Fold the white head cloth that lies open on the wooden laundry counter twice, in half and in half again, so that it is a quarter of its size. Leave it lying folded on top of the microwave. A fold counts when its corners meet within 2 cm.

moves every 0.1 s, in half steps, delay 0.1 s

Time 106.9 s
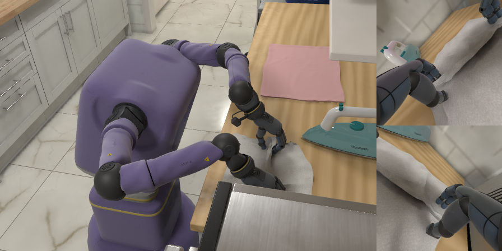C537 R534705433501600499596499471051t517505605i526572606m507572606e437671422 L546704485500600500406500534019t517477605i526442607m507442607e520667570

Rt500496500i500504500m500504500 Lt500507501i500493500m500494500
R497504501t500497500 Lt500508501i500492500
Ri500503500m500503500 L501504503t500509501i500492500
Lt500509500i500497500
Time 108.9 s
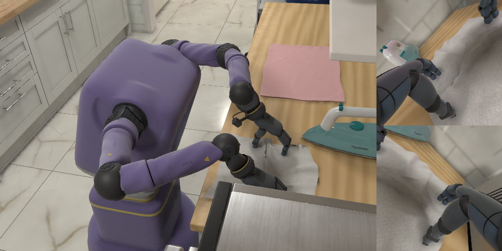C537 R534706433501600499596499471079t516492605i526586606m507586606e437671422 L546704485500600500406500534076t517507605i526415606m507415606e520667569

Rt501498499i500504500m500505500
Lt500501500
Rt501496499i500505500m500507500 L498502503t500504498i500489498m500497500
Ri500505500 L499504502i500488498m500497500
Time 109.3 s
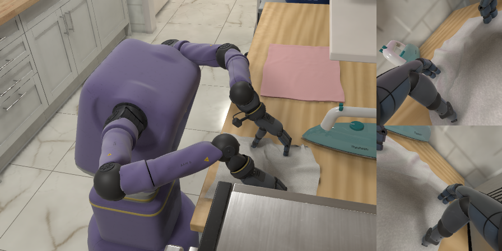C537 R534706433501600499596499471083t517490604i526590607m507590607e437671422 L546705485500600500406500534082t517512604i526409606m507409606e520667569

Ri500505500m500507500 Lm500498500
Rt501498499
R499504502m500503499 Lt501500500i500494499m500503501
Rm500501499 Lt501499501i500496499
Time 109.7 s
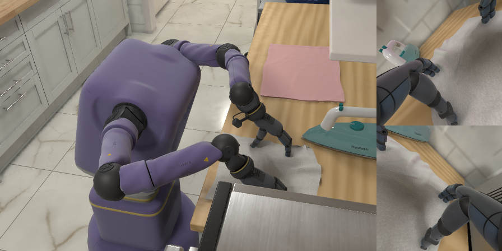C537 R534706433501600499596498471083t517487603i526595607m507595607e437671422 L546705485501600500406501534082t517514603i526404606m507404606e520668569

Ri500499499 Lt501498501m500505501
Rt500501500m500500499 Li500497499m500506501
Ri500498500 Lt500497501i500498500
Rm500499500 Lt500496501i500499500m500507502
Rt501502501i500498501 L498502503i500499500m500508502
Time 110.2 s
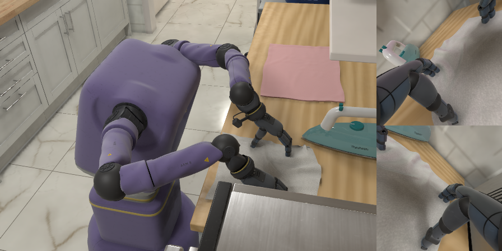C537 R534706433501600499596499471083t517487603i526594606m507594606e437671422 L546705485501600500406501534082t517513603i526405606m507405606e520668569

R498498503i500497501 L498498503t500496501i500499500
R496486502t500502501m500499501 L498486503t500496501i500499500m500508501
R496474502t500509503i500490501m500490501 L497476505500498500500t500489502i500509500m500512500
R495472504500498500500t499509502i500489500m500489500 L494474510500494500500t500486503i500507501m500505501
R492482505500494500500t499514501i500488500m500488500 L493482515500490500500t499495501i500500499m500501500
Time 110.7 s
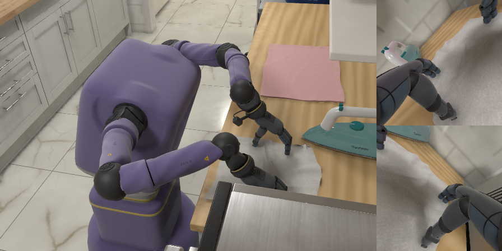C537 R533703433501600499596499471080t517492605i526588607m507588607e437670422 L546702485501600500406501533077t517505605i526412607m507412607e519666569

R491492504500492500500t500511500i500489500m500489500 L495492518500486500500t499494500i500508499m500508499
R491496504502494501500t500503500i500497500m500499500 L494496520500486500500t500498499i500510499m500510499
R493500503t500499500i500499500m500499500 L496502514t500497500i500511500m500511500
R497506501t500506500i500496500m500498500 L498508506t500496500i500505500m500505500
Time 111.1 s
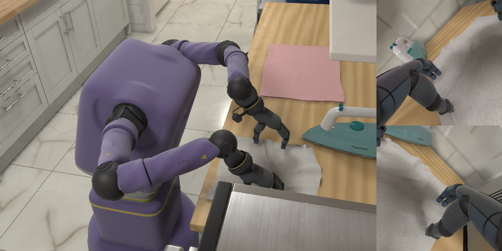C537 R532702433500600500597500475058t517504606i526578607m507578607e436671422 L545700488500600500403500525064t517498606i526419606m507419606e520665570

R499514502t501520499i500487499m500492500 L499514502t500494500i500503500
R499514502t500499500i500499500m500499500 L498514503t501483499i500510499m500505500
Rt500497500i500499500m500499500 L498508503t500499500i500501500m500501500
R498500503i500502500m500502500 Li500501500m500501500
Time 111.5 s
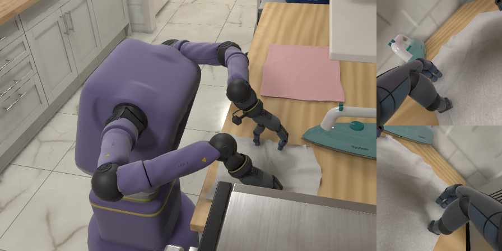C537 R532705433500600500597500476047t517511606i526573607m507573607e436672422 L545704488500600500403500524045t517488606i526427606m507427606e521666571

Rt500498499 Li500498500m500498500
hold
hold
R499500502 L498502503
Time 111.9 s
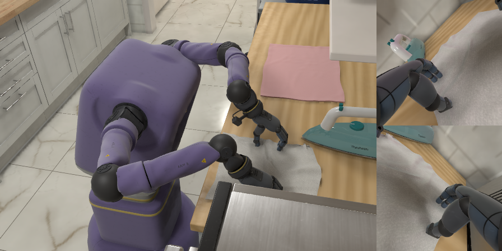C537 R532705433500600500597500476053t517506605i526574607m507574607e435672422 L545704488500600500403500525052t517494606i526426606m507426606e520666571

R499502502 L498504503
R498504503 L498504503
R498506503499500502500 L498506503
R499506502
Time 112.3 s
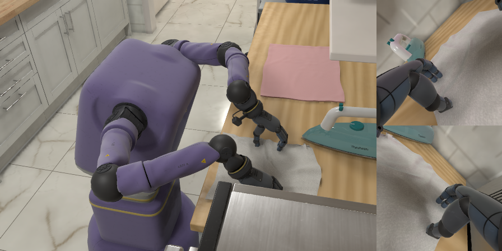C537 R532705433500600500597500476053t517506605i526574607m507574607e436672422 L545704488500600500403500524052t517493606i526426606m507426606e521667571

L499504502500500500500
hold
Rt500503501i500499500m500499500 Lt500498500i500501500m500501500
Rt501515500i500491499m500495500 Lt501485499i500510499m500505500
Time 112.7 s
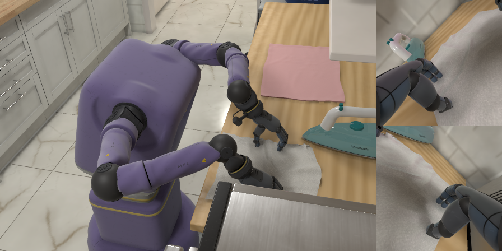C537 R532705433500600500597500476053t517506605i526574606m507574606e436672422 L545704488500600500403500524052t517494606i526426606m507426606e521667570

Rt502527497i500483497m500491499 Lt502473496i500518497m500510499
Rt502533493i500479495m500489498 Lt502466492i500523494m500512498
R499506502t502530491i500479494m500489498 Lt502471492i500521494m500512498
R499502502t501517494i500484496m500492499 Lt501485495i500515496m500507499
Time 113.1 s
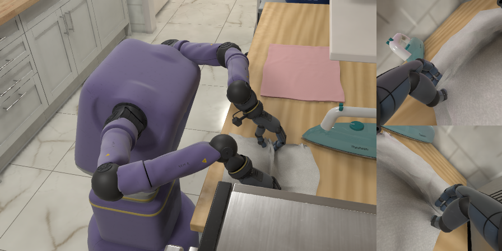C537 R532706433499600500597500476014t518531602i526560604m507560604e436671422 L545705488500600500403500524011t518467601i526440604m507440604e521667570

R496500502t500502500i500492499m500497501 Lt500500501i500507499m500502501
R496500502t499493504i500498501m500502502 L497500505t499507504i500503501m500499502
R498502503t499491505i500500502m500503503 L498502503t499508504i500501501m500498502
Rt499492504 Lt499508504i500500502m500497503
